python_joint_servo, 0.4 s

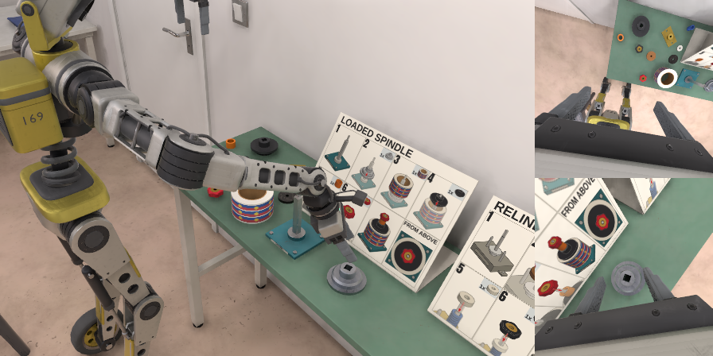R joints -9 92 -18 84 69 -41 -129, 400 -643 117, 37 -34 -86, -67 -74 0, 66. L joints 129 7 -95 73 -53 101 -112, 404 -12 471, 0 0 -100, 0 -100 0, 110. Torso joints 472. Base. Camera -264 -1153 893, 51 63 -58, 78 -63 0
right.servo_j([-0.151, 1.597, -0.320, 1.464, 1.203, -0.711, -2.252])
right.gripper.move(0.066)
left.servo_j([2.248, 0.131, -1.653, 1.277, -0.927, 1.767, -1.956])
left.gripper.move(0.110)
torso.move(0.472)
base.move(0.000, 0.000, 0.000)

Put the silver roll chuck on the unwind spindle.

right.servo_j([-0.121, 1.476, -0.296, 1.398, 1.129, -0.713, -2.343])
